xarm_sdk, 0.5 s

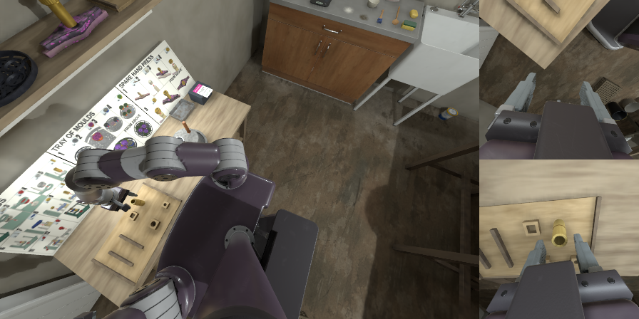R 488 73 114, 0 0 -100, 10 -100 0, 52. L 277 423 183, 0 0 -100, -88 -47 0, 80. Base. Camera -36 -49 910, 14 -33 -93, -92 -39 0
right.set_servo_cartesian([487.7, 73.5, 114.1, 179.9, -0.1, 5.5])
right.set_gripper_position(469)
left.set_servo_cartesian([277.1, 423.3, 183.2, 179.9, -0.1, -61.7])
left.set_gripper_position(723)
base.move(0.0, 0.0, 0.0)

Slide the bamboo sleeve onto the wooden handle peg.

right.set_servo_cartesian([488.0, 74.2, 72.1, 180.0, -0.2, 5.5])
left.set_servo_cartesian([277.4, 423.4, 183.1, 179.9, -0.1, -61.7])
